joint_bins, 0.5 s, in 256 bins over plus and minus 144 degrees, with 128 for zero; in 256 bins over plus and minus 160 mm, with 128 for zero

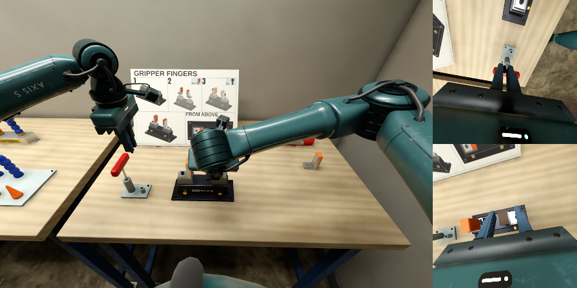R joints 94 22 -100 118 -126 91 107, 461 -53 108, 60 -10 -80, -16 -99 0, 40. L joints 94 36 -81 91 -87 101 -44, 496 165 177, 0 0 -100, -99 16 0, 9. Torso joints 370. Base. Head -8 39. Camera 114 -11 469, 77 -10 -63, -13 -99 0

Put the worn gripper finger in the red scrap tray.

128 128 128 128 128 128 128 1 128 128 128 128 128 128 128 1 128 128 128 128 128 128
